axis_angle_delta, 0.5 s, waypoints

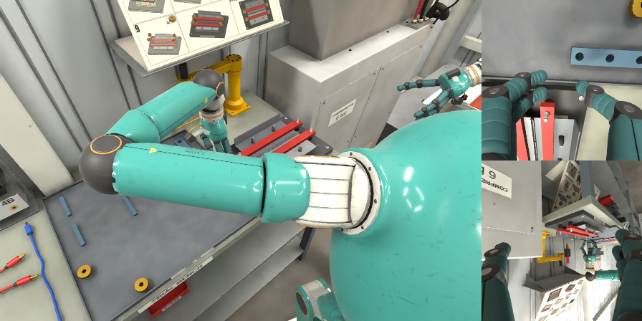R 398 -284 152, 26 79 -56, -95 31 0, 126, tips 0 -75 146, 12 74 147, -12 74 147. L 414 334 79, -2 -1 -100, 93 37 -2, 36, tips 0 27 145, 12 -26 147, -12 -26 147. Base. Camera -146 431 683, 64 -20 -74, -29 -96 0

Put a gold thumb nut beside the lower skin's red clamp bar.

right position: 0.0 0.0 -0.1; rotation: 0.14 0.99 0.10 0.2; thumb: 0.0 0.0 0.0; index: 0.0 0.0 0.0; middle: 0.0 0.0 0.0
left position: 2.2 6.7 -2.5; rotation: 0.93 -0.34 0.15 0.1; thumb: 0.0 0.0 0.0; index: 0.0 0.0 0.0; middle: 0.0 0.0 0.0
